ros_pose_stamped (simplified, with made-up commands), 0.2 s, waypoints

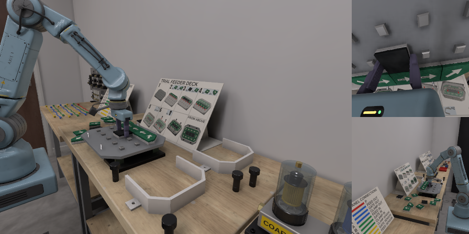R 406 -190 76, 0 -1 -100, 1 100 -1, 54. Base. Camera 115 -850 315, 64 72 -26, 75 -66 2
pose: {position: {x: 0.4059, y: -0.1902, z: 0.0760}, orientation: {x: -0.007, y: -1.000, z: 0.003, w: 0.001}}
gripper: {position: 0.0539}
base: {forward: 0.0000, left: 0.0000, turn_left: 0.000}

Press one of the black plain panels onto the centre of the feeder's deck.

pose: {position: {x: 0.4059, y: -0.1904, z: 0.0800}, orientation: {x: -0.007, y: -1.000, z: -0.005, w: 0.002}}
gripper: {position: 0.0447}
base: {forward: 0.0000, left: 0.0001, turn_left: 0.000}
